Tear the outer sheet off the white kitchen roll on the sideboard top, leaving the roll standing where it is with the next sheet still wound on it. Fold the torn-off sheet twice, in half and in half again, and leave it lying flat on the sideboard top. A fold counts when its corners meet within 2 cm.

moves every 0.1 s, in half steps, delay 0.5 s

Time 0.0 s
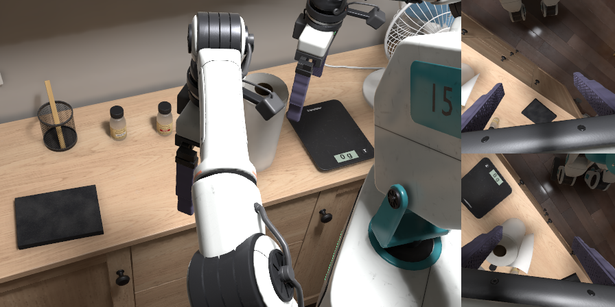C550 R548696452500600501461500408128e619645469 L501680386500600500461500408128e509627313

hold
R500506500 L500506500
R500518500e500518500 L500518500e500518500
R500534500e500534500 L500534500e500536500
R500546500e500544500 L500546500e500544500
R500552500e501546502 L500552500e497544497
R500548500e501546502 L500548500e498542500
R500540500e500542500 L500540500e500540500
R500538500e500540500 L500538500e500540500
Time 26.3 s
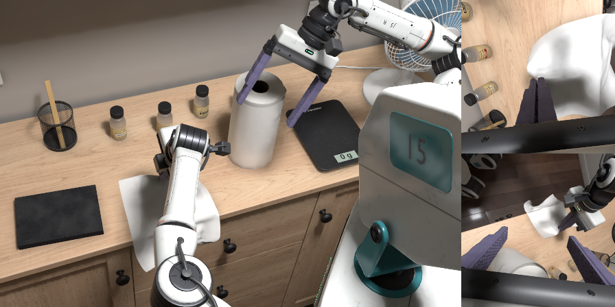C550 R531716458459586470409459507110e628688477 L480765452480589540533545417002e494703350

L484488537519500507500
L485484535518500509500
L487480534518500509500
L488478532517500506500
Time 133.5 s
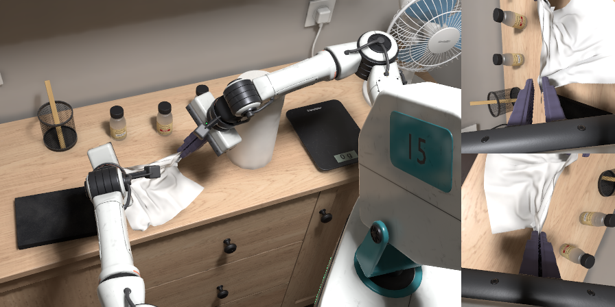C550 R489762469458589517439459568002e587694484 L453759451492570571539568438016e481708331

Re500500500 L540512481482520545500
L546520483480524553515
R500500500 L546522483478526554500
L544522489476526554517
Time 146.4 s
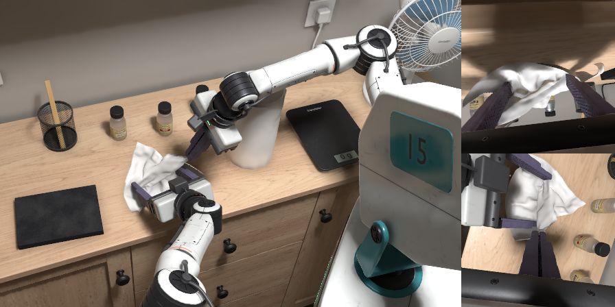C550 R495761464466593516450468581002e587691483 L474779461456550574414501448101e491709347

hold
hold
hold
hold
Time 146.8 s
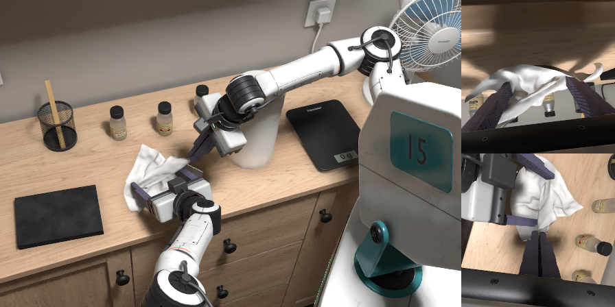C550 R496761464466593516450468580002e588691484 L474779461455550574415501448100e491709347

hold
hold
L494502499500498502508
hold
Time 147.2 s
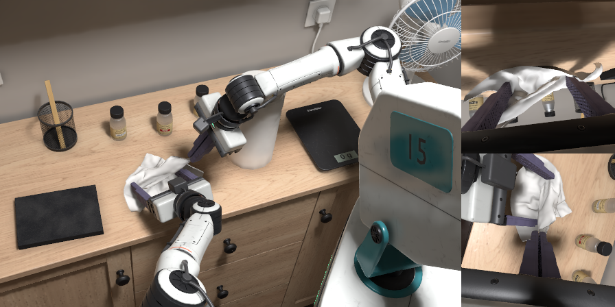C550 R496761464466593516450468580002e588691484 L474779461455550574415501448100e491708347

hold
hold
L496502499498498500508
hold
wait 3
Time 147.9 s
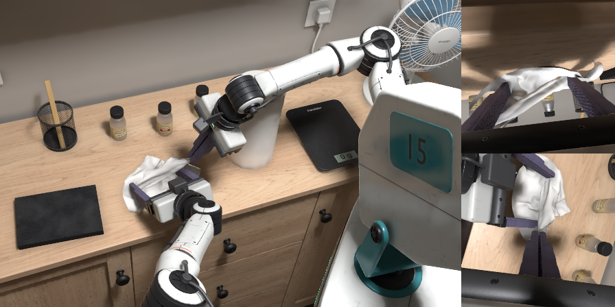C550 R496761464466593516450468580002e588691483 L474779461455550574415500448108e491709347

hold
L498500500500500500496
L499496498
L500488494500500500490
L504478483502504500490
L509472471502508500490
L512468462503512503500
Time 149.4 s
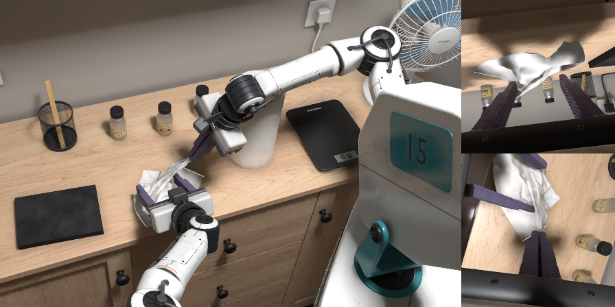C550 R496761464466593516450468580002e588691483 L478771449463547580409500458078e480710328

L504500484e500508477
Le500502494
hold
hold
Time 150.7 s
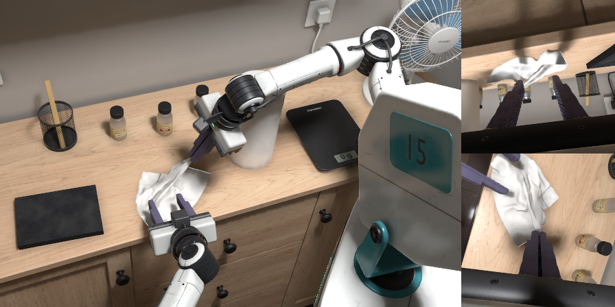C550 R496761464466593516450468580002e588691483 L483770439470548582406501465051e478733312

L509524513498498500500
L503526511
L505524512
L504518509
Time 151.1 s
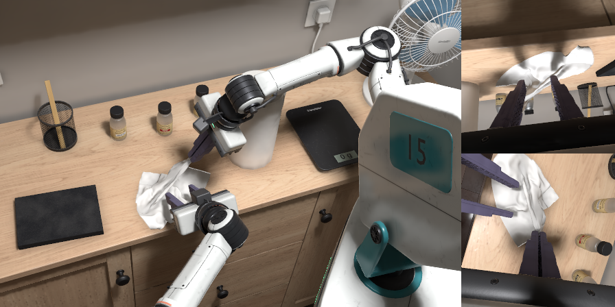C550 R496761464466593516450468580002e587691483 L491772446463560570412500453046e485730332

L502514507
L501508502
hold
R495500503499496498500 L502502499
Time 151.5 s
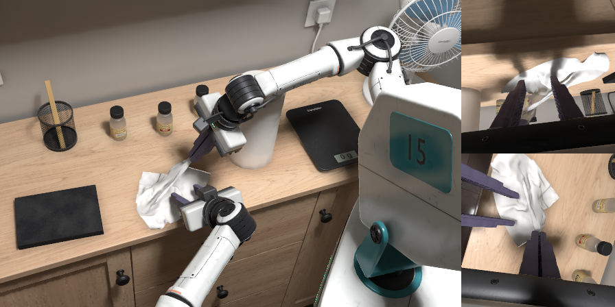C550 R496761464466593516450468580002e588691483 L493777449462562569413500451046e487732334

R490502508497492495500 L505502497
R482504514496488493500 L510502494
R477508519494484492500 L512502493
R474512520496482491500 L512502493
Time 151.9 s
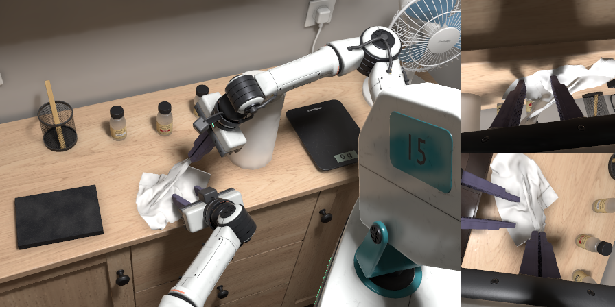C550 R496761464466593516450468580002e588691483 L493780450462561569413500452046e488734336

R474516520498482491500 L512502493
R474518520500484492500 L512502493
R475522518500486492500e465500491 L512502495
R477524519502486492500e466498489 L512502495
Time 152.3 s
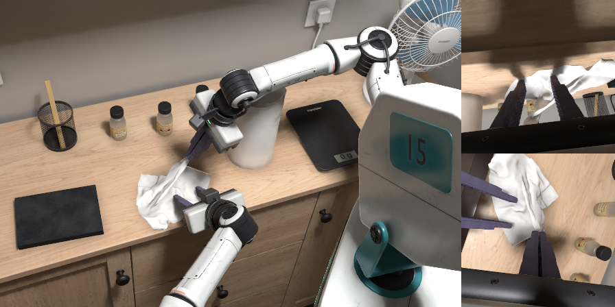C550 R494761466469595511443473578002e584692483 L495780450462561569413500452046e488734335

R477524519502486492500 L512502495
R479528517502488492500 L510502494
R480528515502488492500 L509502496
R482528516504488493500 L509502496
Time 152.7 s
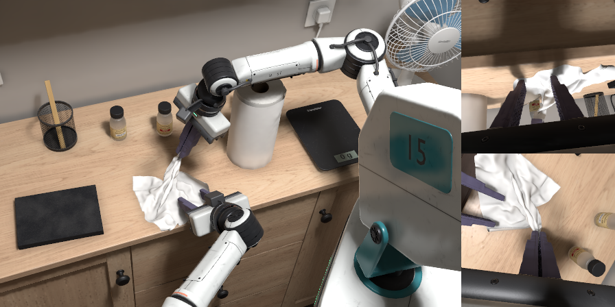C550 R488765470475597505432479570002e577692481 L497780448462561569413500451046e488734335

R482528514504488493500 L509502496
R485522511503490495500 L505502495
R490514508503494497500 L503502497
R495506505 L502502499
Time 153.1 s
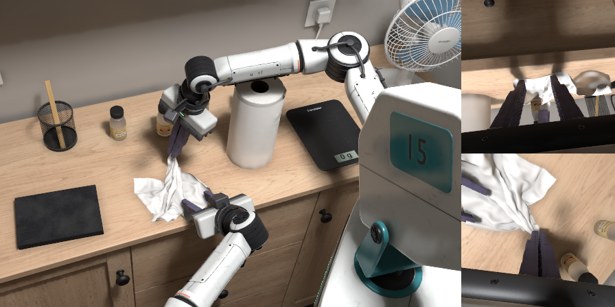C550 R483771474481598504424483563002e569694479 L499780447462561569413500451046e488735335

hold
R500500502
hold
hold
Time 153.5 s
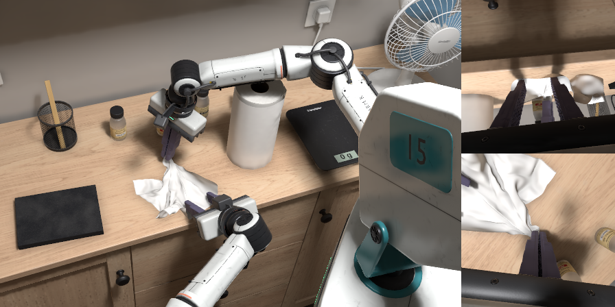C550 R480776477486599504418486556002e562697476 L501780446462561569413500452046e488735335

hold
hold
hold
R502504500502500499500
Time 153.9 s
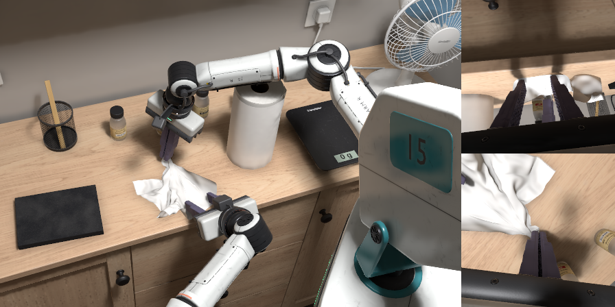C550 R479777477486599505418486556002e562697476 L501780446462561569413500451046e488735335

R504508499
R505510497505500497500
R505510497503500497514
hold
R500502498
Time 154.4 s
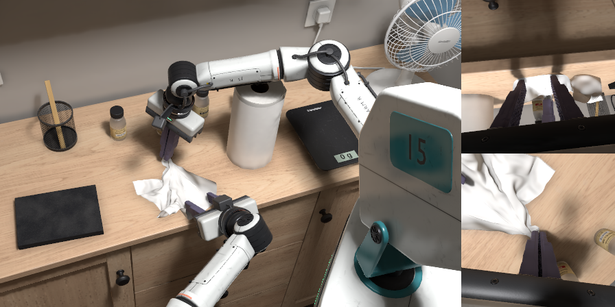C550 R479777477486599505418486556002e562697476 L501780446462561569413500451046e488735335

hold
hold
hold
hold
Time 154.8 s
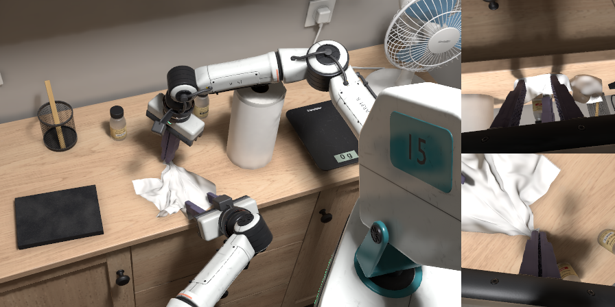C550 R480779476488599507418486556002e562697476 L501780446462561569413500451046e488735335

R495502503502500499500
R490504508505500497500
R482506514505502497500
R477506517505502497500
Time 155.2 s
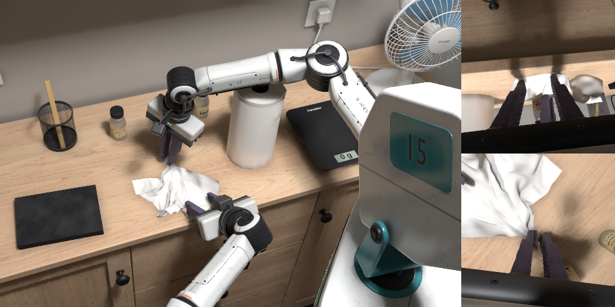C550 R480779476488599507418486556016e562697476 L501780446462561569413500451046e488735335

R478498515505502497500
R481484510505502497504
R485460500502502499500
R489442493500504500534
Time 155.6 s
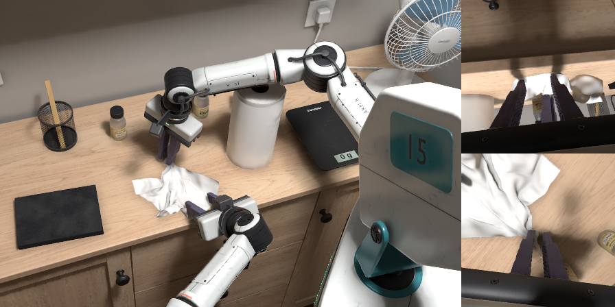C550 R479779477489599509418486555016e560697475 L501780446462561569413500451046e488735335

R491434477498508501500
R489436460495512503540
R487438445493514502530
R488442435491516502540
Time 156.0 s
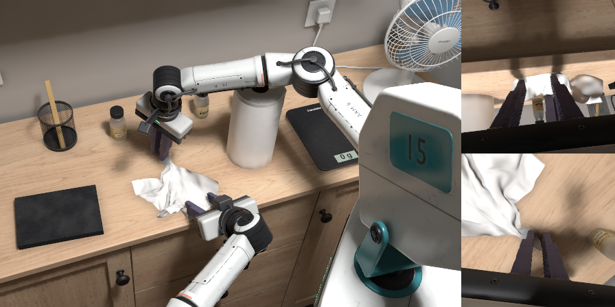C550 R475778480492599512418487556016e554698471 L501780446462561569413500451046e488735335

R487442431489516501500
R488444435489516501500e489466477
R489454448493514502500e490474481
R491466461495510503500e493484488
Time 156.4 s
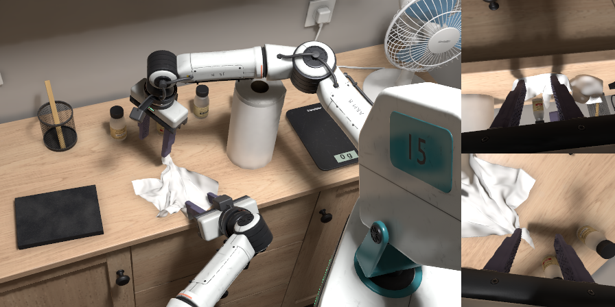C550 R472765475492599511422487561070e553692469 L501780446462561569413500451046e488735335

R495484480
hold
hold
hold
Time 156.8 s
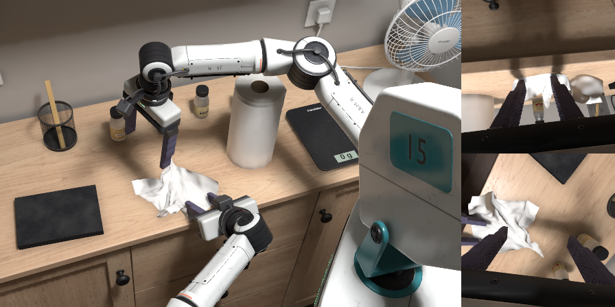C550 R470752461491599505430490571110e550686465 L501780446462561569413500451046e488735335

hold
hold
hold
hold
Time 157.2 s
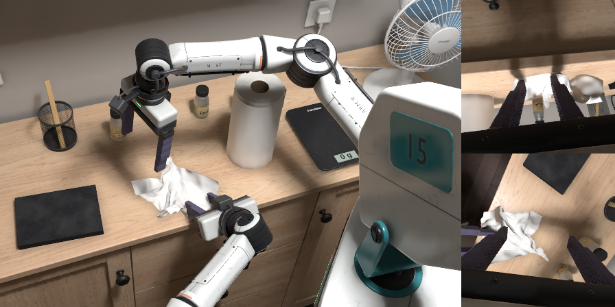C550 R468747456490599504434491574110e550683463 L501780446462561569413500452046e488735335

R500510502500500500478
R500522500502498500460
R500534500504496501460
R498540500506496501460
R498544500506496501466
R498546500506496501460
R498546500506496501460
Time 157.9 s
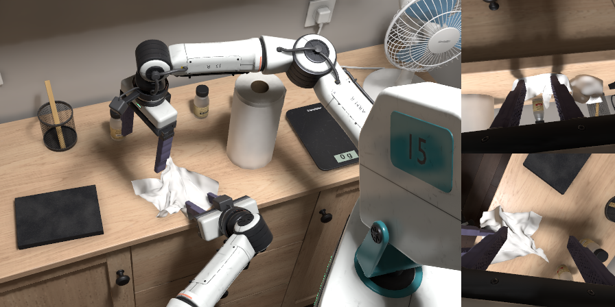C550 R468750456490599504433490574100e550684464 L501780446462561569413500452046e488735335

R498544500505496503460
R499544498505496503475
R500544500506496501500
R500542500504496501500
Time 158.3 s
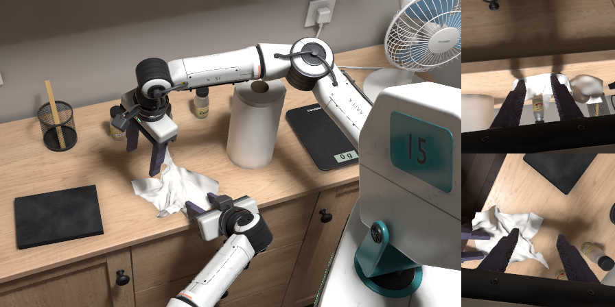C550 R468758455489599507431487571064e549687464 L501780446462561569413500452046e488735335

R498536500502498500500
R500532500
R500530500
R500530500
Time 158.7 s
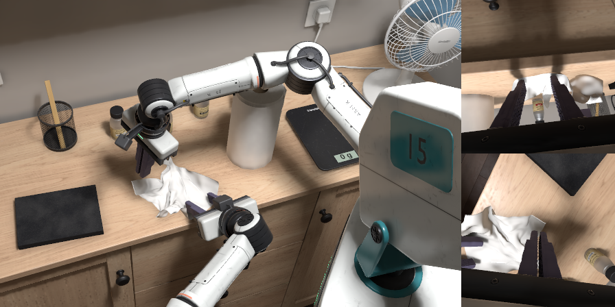C550 R468768455487598511429482569004e549690465 L501780446462561569413500452046e488735335

R500530502
R500524500
R500516500e499500498
hold
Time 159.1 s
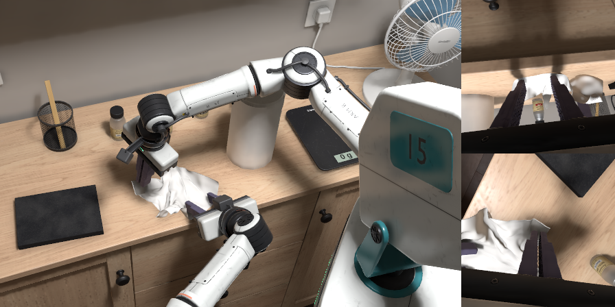C550 R468776455486598513428481567004e548694466 L501780446462561569413500452046e488735335

R500504500500498500500
R496504499500494500500 L502502500
R493504496500490500500 L506502501
R490504491500484500500 L509502504
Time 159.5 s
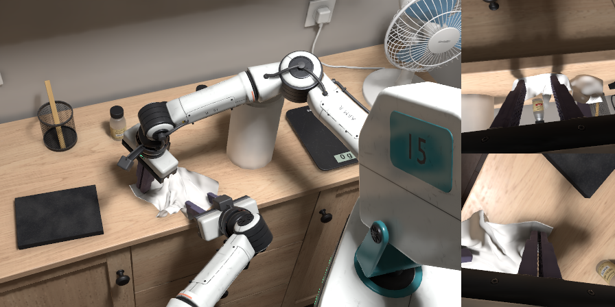C550 R468781455486598513428481567004e547696466 L501780446462561569413500452046e488735335

R486504488500476500500 L511502507
R485504486500472500500 L513502507
R483504485500472500500 L513502505
R483504485500472502500 L513502505
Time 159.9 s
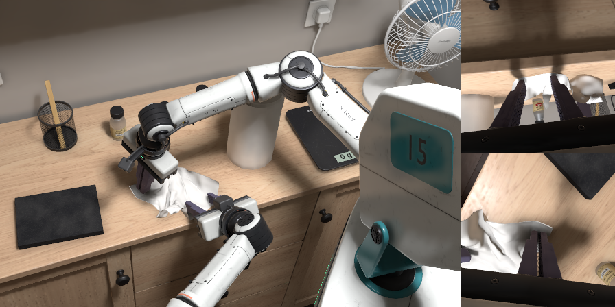C550 R467781455486598512426481564003e547696465 L501780446462561569413500451046e488735335

R485504486500472502500 L515502508
R485504488500474500500 L515502508
R485504486500474500500 L513502505
R486504488498480500500 L511502505
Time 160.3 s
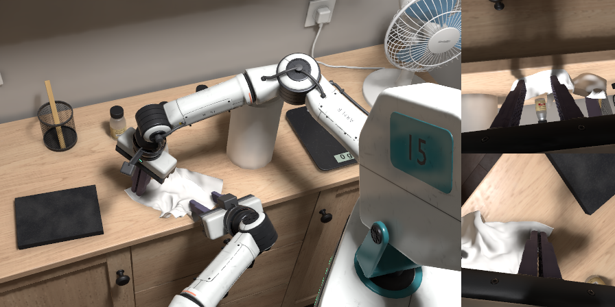C550 R465781453484598510416481551003e546697464 L504780447462561569413500451046e489735337

R492504492498486500500 L509502504
hold
R497504497
hold
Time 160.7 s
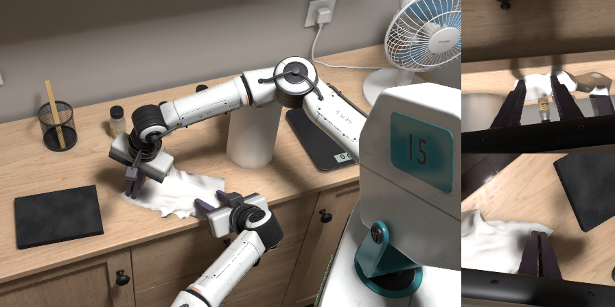C550 R461781450482598507408481534004e544698463 L506780448461561569413500451046e491735339

hold
hold
hold
hold
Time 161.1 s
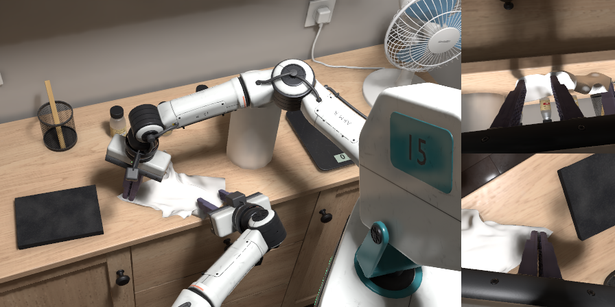C550 R460781449482598505405482526004e543699462 L508780449461561569413500451046e491735340

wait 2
R500494500500500502500 L502494499
R502480500500504502515 L506486493
R504462501500510500500 L503474486
R508452500499514498540 L503468480500502500500
R510446502497520497500 L504468468500506500500e480492472
R513444505495528497540 L503470457500510500500
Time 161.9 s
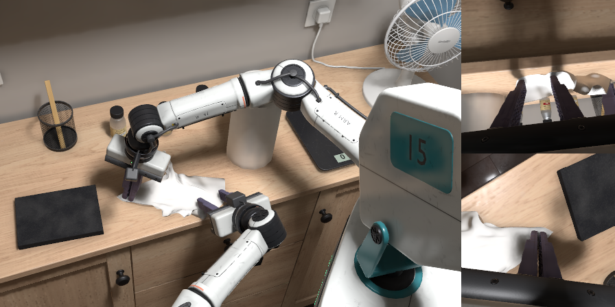C550 R460781449482598505405482526004e543699463 L508780449461561569413500451046e491735340

R515440506495534495529 L500472451500514500500
R517442506493534494536 L498472450500514500508
R515442506493534494500 L492478450502514500500
R515442508493534494530 L483482452506516501514
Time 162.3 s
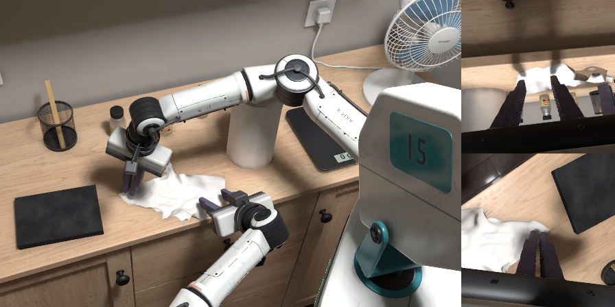C550 R461774449483598506407482532018e544696463 L509775446462562569412500452046e489733339

R515442506495534495500 L473488452510516502500
R515444506495534495500e505468489 L470494455512516503500
R512454503495528495500 L473496466510514502500
R508468502497518497500 L479496476506510501500
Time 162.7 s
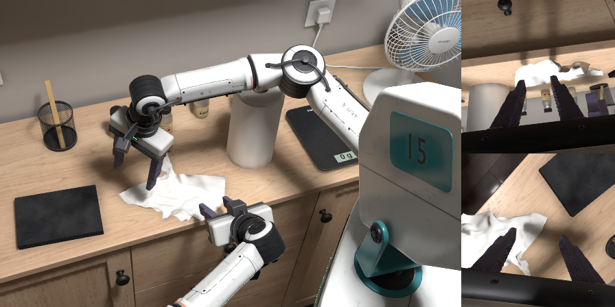C550 R465760450487599505418487556094e546688463 L509768434470561573408500462049e481729324

R505484503499510498500 L488498489503504503500
L497500497
R500500500500500500500
hold
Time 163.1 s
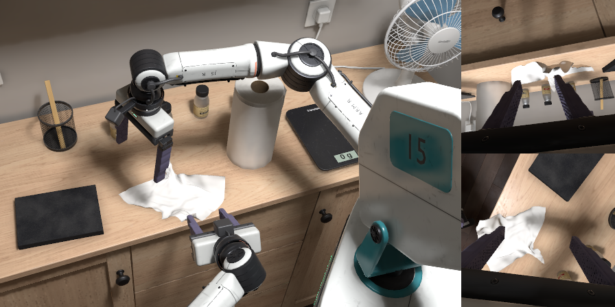C550 R468747452492600503435492576120e547682461 L503766424478555580404500473060e476729305

R502502500500498500482
R507510504502486499500
R514522510505472497464
R523534514505456495500
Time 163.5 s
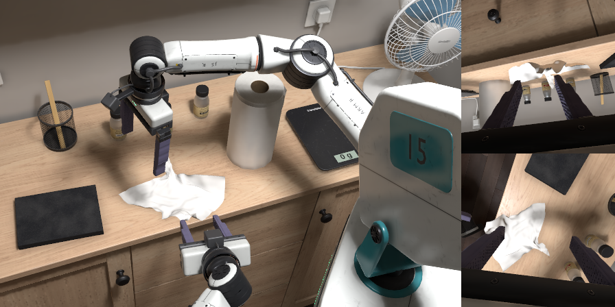C550 R469744452494600502440494580120e547682460 L501765422480553582403500476060e476729302

R531544516508444492476
R534548519510438492500
R532548519510438492482
R532546519510438492500
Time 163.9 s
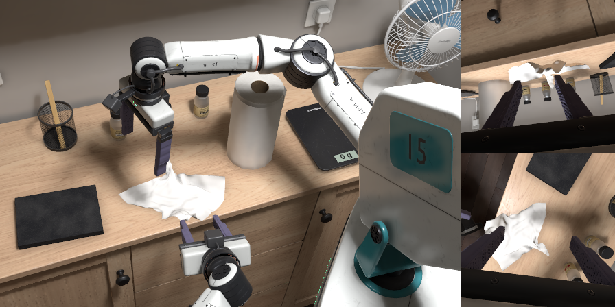C550 R470746452494600503435494575101e548682462 L501765422479553582403500476060e476729302

R532548519510438492492
R530546518508442492500
R527544517508450492500e515510514
R515542512505468495500
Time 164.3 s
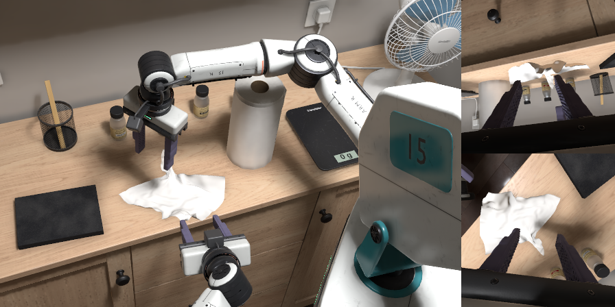C550 R476755456497600508409494541056e552686467 L501765422479553582403500476060e476729302

R506538508502486499500
R501538504
R499536504
R500536502
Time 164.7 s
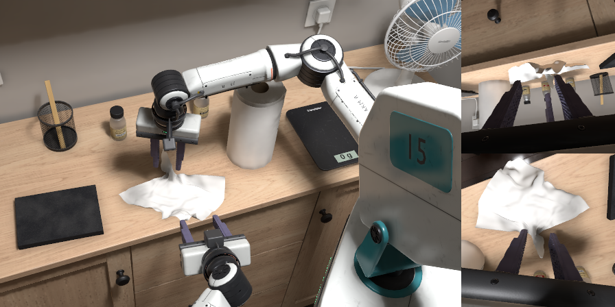C550 R483765460498599514400498497040e556690471 L501765422479553582403500476060e476729302

R499534504
R499528504
R498520501
R500510500
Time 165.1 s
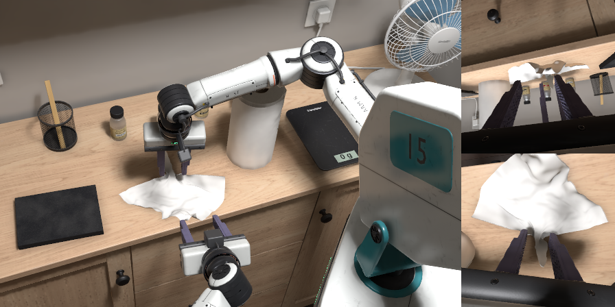C550 R485774462498599516401500486040e556693472 L501765422479553582403500476060e476729302

R500502500500500500512
hold
R501502502500500500523
hold
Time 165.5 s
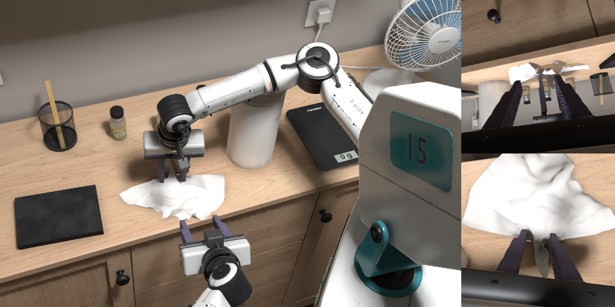C550 R484781462498599516401500486040e555696472 L501765422479553582403500476060e476729302

R503502503500500500512
hold
R503500503500500500511
hold
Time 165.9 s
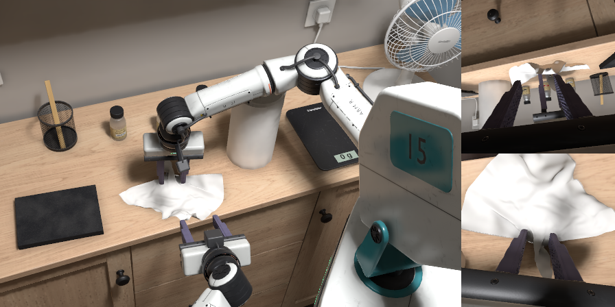C550 R484781462498599516401500486056e556696472 L501765422479553582403500476060e476729302

R501502502500500500512
R501500502
R503500503500500500511
hold
